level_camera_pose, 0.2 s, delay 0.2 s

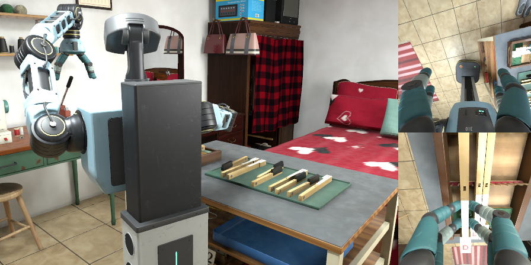R -125 426 1594, -1 100 -1, 71 0 -71, 7, tips 19 -11 130, 19 12 130, -19 13 131, -19 -11 131. L -464 91 1314, 0 100 0, 83 0 56, 112, tips 19 66 131, 19 -66 131, -19 -66 131, -19 66 131. Base. Camera 520, 0 23 97, 100 0 0
R469606648499600499571500429007t500500500i500500500m500500500r500500500 L384523578500600500583500556112t500500500i500500500m500500500r500500500 B500500500

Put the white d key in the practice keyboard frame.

R469607648500600500570500429000t500511495i500482491m500481491r500517492
